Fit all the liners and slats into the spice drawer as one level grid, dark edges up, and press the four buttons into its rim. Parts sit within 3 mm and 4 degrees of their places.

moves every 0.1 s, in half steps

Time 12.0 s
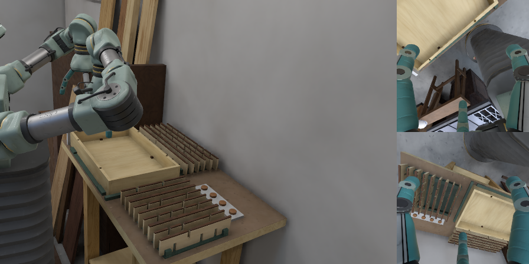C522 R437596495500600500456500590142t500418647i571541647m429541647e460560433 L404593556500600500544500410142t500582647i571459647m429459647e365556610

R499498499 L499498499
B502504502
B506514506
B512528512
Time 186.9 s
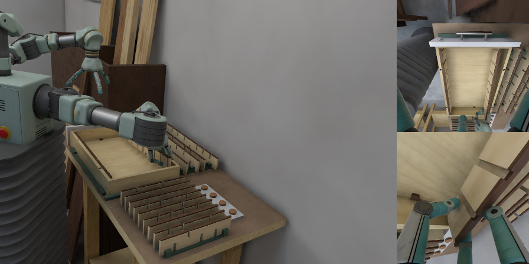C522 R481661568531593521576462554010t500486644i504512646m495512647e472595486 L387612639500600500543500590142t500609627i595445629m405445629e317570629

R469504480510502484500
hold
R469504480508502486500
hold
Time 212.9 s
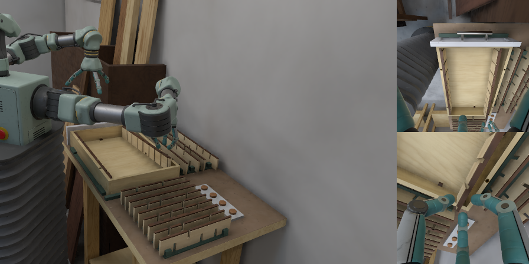C522 R480641567501600501585499553031t500476647i521512647m480512646e476589496 L386611638500600500543500590142t500609627i595445629m405445629e318570628

hold
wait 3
R497498492500506500500t500501500i499499500m501500500e499488499
R499500484500512500500t500508497i491495496m509495496
R500500475500520500500t500503500i497498500m502499500
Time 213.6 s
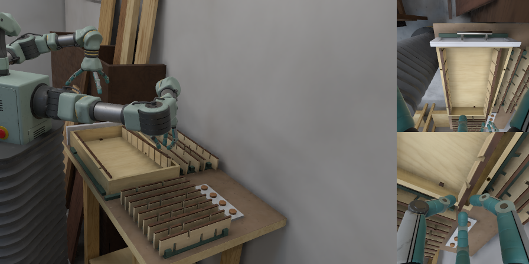C522 R480642566501600501587499549023t500480645i516510645m484510645e476588495 L386611638500600500543500590142t500609627i595445629m405445629e318570628

R500500466500528500500t500506498i493496497m507496497
R501498459500536500500t500513494i484491491m516491491
R501500453500542500500t500501500i498499500m501499500
R504500450500546500500t500505498i493496497m507496497
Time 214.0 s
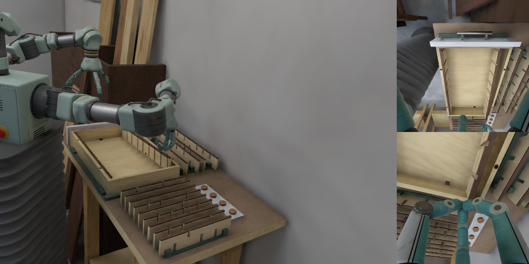C522 R481642559501600501595499530006t500487643i508505642m491505642e473587489 L386611638500600500543500590142t500609627i595445629m405445629e318570628

R506500449500546500500t500492504i509506506m491505506e480508460
R506500449500546500500
R504498445500546500500t500494503
R504500445500546500500m496502502
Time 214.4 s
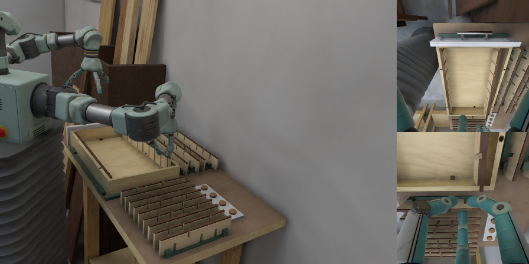C522 R482643550501600500600499503020t500481646i515509646m485509646e469588482 L386611638500600500543500590142t500609627i595445629m405445629e318569629

R506500446500546500500
R508502449500546500500i501500500e476510465
R508504449500546500500
R507506448500546500500
